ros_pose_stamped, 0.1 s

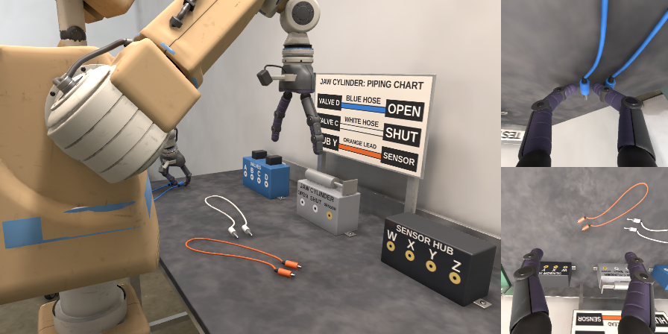R 404 -67 290, 0 0 -100, 0 100 0, 126, tips 0 -74 146, 0 74 147. L 381 633 17, 31 32 -90, -72 69 0, 23, tips 0 20 146, 0 -19 147. Base. Camera -28 -675 426, 46 85 -25, 88 -48 1
right_pose: {position: {x: 0.4040, y: -0.0674, z: 0.2900}, orientation: {x: 0.000, y: -1.000, z: 0.001, w: 0.001}}
right_gripper: {position: 0.1261}
right_thumb: {thumb_x: 0.0000, thumb_y: -0.0744, thumb_z: 0.1461}
right_index: {index_x: 0.0000, index_y: 0.0736, index_z: 0.1467}
left_pose: {position: {x: 0.3813, y: 0.6333, z: 0.0165}, orientation: {x: -0.384, y: 0.895, z: 0.088, w: 0.210}}
left_gripper: {position: 0.0234}
left_thumb: {thumb_x: 0.0000, thumb_y: 0.0205, thumb_z: 0.1461}
left_index: {index_x: 0.0000, index_y: -0.0195, index_z: 0.1468}
base: {forward: 0.0000, left: 0.0000, turn_left: 0.000}

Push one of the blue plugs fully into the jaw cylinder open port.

right_pose: {position: {x: 0.4041, y: -0.0672, z: 0.2899}, orientation: {x: 0.000, y: -1.000, z: 0.000, w: 0.000}}
left_pose: {position: {x: 0.3813, y: 0.6334, z: 0.0164}, orientation: {x: -0.384, y: 0.895, z: 0.088, w: 0.210}}
left_gripper: {position: 0.0143}
left_thumb: {thumb_x: 0.0000, thumb_y: 0.0155, thumb_z: 0.1461}
left_index: {index_x: 0.0000, index_y: -0.0145, index_z: 0.1468}
base: {forward: 0.0002, left: -0.0001, turn_left: 0.000}
